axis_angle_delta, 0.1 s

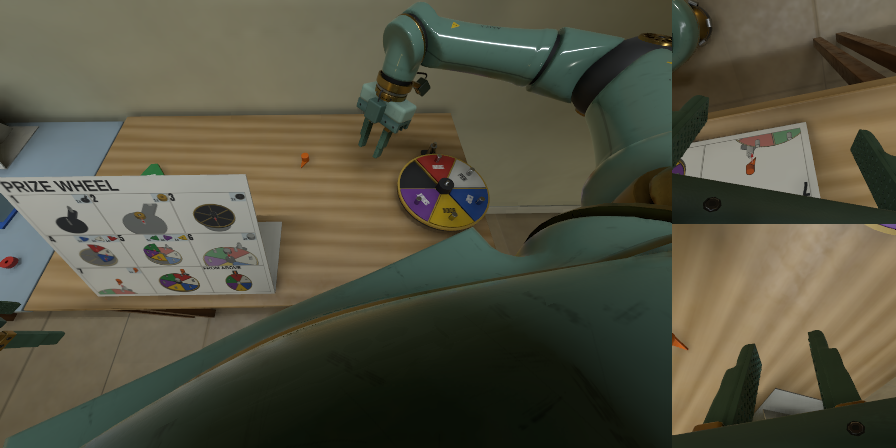R 448 -261 158, -9 26 -96, -95 -32 1, 38. L 352 471 126, 0 0 -100, 74 67 0, 110. Base. Camera 116 -25 568, 39 -17 -90, -40 -91 0

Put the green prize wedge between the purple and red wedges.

right position: 5.2 3.4 1.8; rotation: -0.90 -0.41 -0.16 6.1
left position: 0.0 0.0 0.0; rotation: -0.94 -0.34 0.05 0.1
base: 0.0 0.0 0.0
